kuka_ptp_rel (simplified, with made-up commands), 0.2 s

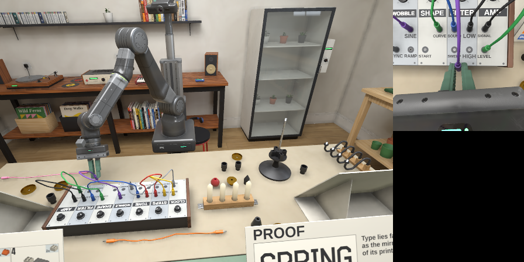R joints 33 40 87 25 36 -57, 503 -297 107, 42 4 -90, 11 -99 0, 10. Torso joints 455. Base. Camera 1167 92 668, -87 4 -49, 5 100 -2

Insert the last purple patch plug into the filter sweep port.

PTP_REL {A1 1.00, A2 -0.24, A3 1.49, A4 18.74, A5 -6.83, A6 -14.06}
GRIP(0.0)
